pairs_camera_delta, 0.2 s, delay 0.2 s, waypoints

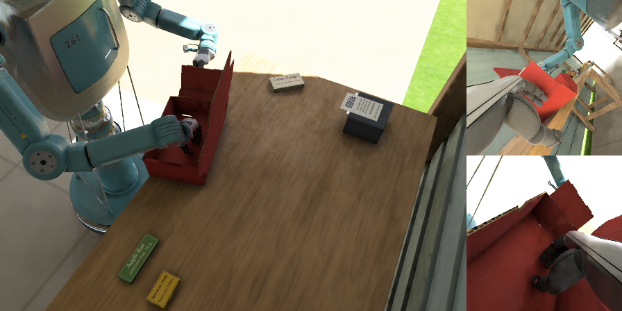R -124 -29 1116, 12 58 80, 27 -80 54, 29, tips 14 27 123, 21 74 125, 4 67 125. L -116 -231 1252, -5 99 10, 4 -10 99, 62, tips 15 -8 124, 21 -86 126, 4 -84 124. Base. Camera 1689, 0 -58 -81

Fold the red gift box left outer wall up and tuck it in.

R: position x=-2 y=+7 z=+5 rotation rx=-0.4 ry=-0.3 rz=+0.1 grip=-4 thumb thumb_x=+0 thumb_y=-2 thumb_z=+1 index index_x=+0 index_y=-2 index_z=+1 middle middle_x=+1 middle_y=+2 middle_z=+1 | L: position x=+0 y=+1 z=+0 rotation rx=+0.6 ry=-0.5 rz=-0.5 grip=+1 thumb thumb_x=+0 thumb_y=+0 thumb_z=+0 index index_x=+0 index_y=+0 index_z=+0 middle middle_x=+0 middle_y=-1 middle_z=+1 | base forward=+0 left=+0 turn_left=+0.0
